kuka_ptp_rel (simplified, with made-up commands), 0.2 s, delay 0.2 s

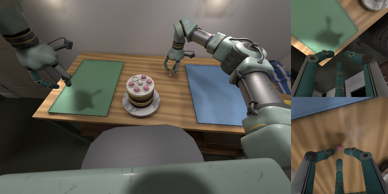R joints 87 25 -86 60 -130 111 50, 632 -202 59, 0 0 -100, -64 77 0, 28, tips 0 -22 146, 19 11 147, -19 11 146. L joints 122 60 -103 118 -109 117 -92, 402 301 213, 0 0 -100, -35 -94 0, 32, tips 0 24 147, 21 -12 146, -21 -12 147. Torso joints 307. Base. Camera 99 -3 512, 58 -3 -81, -5 -100 0

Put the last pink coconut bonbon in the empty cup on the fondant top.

R: PTP_REL {A1 -0.54, A2 -0.10, A3 0.06, A4 -0.33, A5 -0.06, A6 -0.57, A7 0.05}
R: GRIP(36.8)
R: SET_thumb({thumb_x 0.0, thumb_y -7.3, thumb_z 0.0})
R: SET_index({index_x 6.0, index_y 3.1, index_z 0.0})
R: SET_middle({middle_x -6.5, middle_y 4.2, middle_z 0.0})
L: GRIP(31.5)
